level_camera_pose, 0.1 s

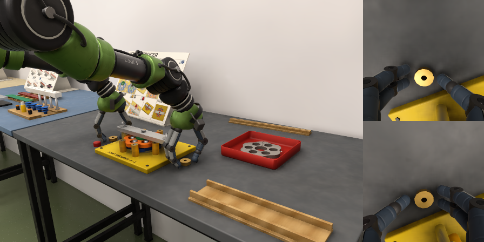R -3 332 756, -6 100 -3, -87 -7 -49, 42, tips 0 -30 146, 12 29 147, -12 29 147. L -246 333 969, -7 100 -2, 96 7 27, 41, tips 0 30 146, 12 -29 147, -12 -28 146. Base. Camera 1202, -1 29 96, 100 4 0
R499583439494600497413493451042t500500500i500500500m500500500 L438583492493600498596507527041t500500500i500500500m500500500 B500500500

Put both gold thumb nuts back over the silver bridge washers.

R499583439494600497413493451032t500505500i500494500m500496500 L438583492493600498596507527032t500494500i500504500m500504500
